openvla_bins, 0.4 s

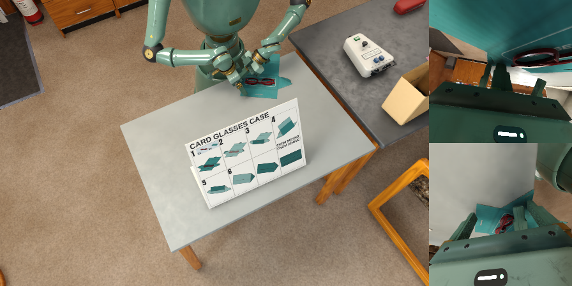R 112 -266 1476, 43 37 82, -36 -76 53, 110. L 109 -296 1499, -64 59 50, 38 80 -46, 0. Base. Camera 1201, -6 -47 -88

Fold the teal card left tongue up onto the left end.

127 126 127 128 128 128 255 128 128 128 128 128 128 0 128 128 128
